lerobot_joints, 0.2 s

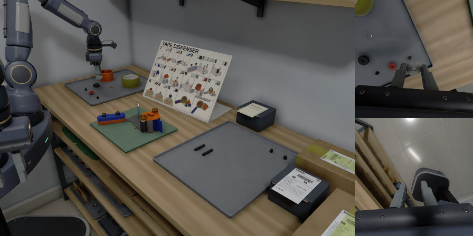R joints -67 17 -104 103 0 69 34, 336 -399 231, 0 0 -100, -94 -34 0, 30. L joints 35 4 -8 111 -18 52 -25, 288 469 129, 0 0 -100, 15 -99 -1, 31. Torso joints 480. Base. Camera 664 -846 607, 0 88 -47, 100 0 0
{"right_j1.pos": -67.0, "right_j2.pos": 16.7, "right_j3.pos": -104.0, "right_j4.pos": 103.1, "right_j5.pos": 0.2, "right_j6.pos": 68.8, "right_j7.pos": 34.1, "right_grip.pos": 27, "left_j1.pos": 35.2, "left_j2.pos": 4.4, "left_j3.pos": -7.8, "left_j4.pos": 110.6, "left_j5.pos": -18.1, "left_j6.pos": 52.3, "left_j7.pos": -24.8, "left_grip.pos": 28, "t1.pos": 480.3, "forward.pos": 0.0, "left.pos": 0.0, "turn_left.pos": 0.0}

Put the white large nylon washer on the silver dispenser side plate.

{"right_j1.pos": -67.0, "right_j2.pos": 16.7, "right_j3.pos": -104.0, "right_j4.pos": 103.1, "right_j5.pos": 0.2, "right_j6.pos": 68.8, "right_j7.pos": 34.1, "right_grip.pos": 27, "left_j1.pos": 30.0, "left_j2.pos": 6.3, "left_j3.pos": -4.4, "left_j4.pos": 110.4, "left_j5.pos": -20.0, "left_j6.pos": 53.4, "left_j7.pos": -15.3, "left_grip.pos": 18, "t1.pos": 480.3, "forward.pos": 0.0, "left.pos": 0.1, "turn_left.pos": 0.0}
